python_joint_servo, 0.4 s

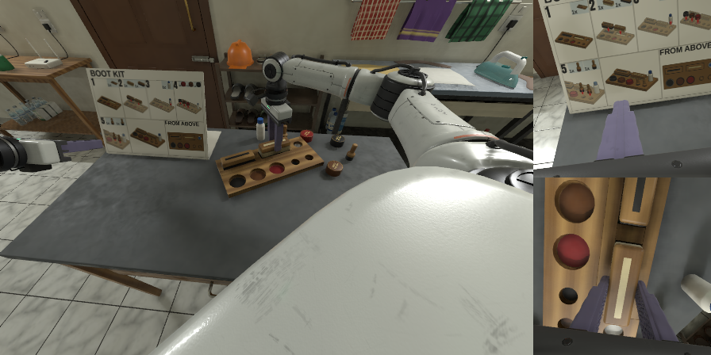R joints 82 57 -82 76 85 -91 -57, 524 -422 857, 0 -2 -100, 97 -26 0, 39. L joints 74 20 -61 50 88 -45 -30, 769 65 953, 59 -60 -54, -71 -70 0, 0. Torso joints 312. Base. Head -40 49. Camera 130 -50 1278, 51 -42 -75, -64 -77 0
right.servo_j([1.439, 0.998, -1.434, 1.320, 1.479, -1.587, -0.990])
right.gripper.move(0.039)
left.servo_j([1.286, 0.345, -1.057, 0.879, 1.537, -0.780, -0.519])
left.gripper.move(0.000)
torso.move(0.312)
base.move(0.000, 0.000, 0.000)
head.move(-0.698, 0.850)

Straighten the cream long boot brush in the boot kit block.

right.servo_j([1.427, 0.998, -1.435, 1.318, 1.475, -1.574, -0.992])
right.gripper.move(0.029)
head.move(-0.697, 0.850)
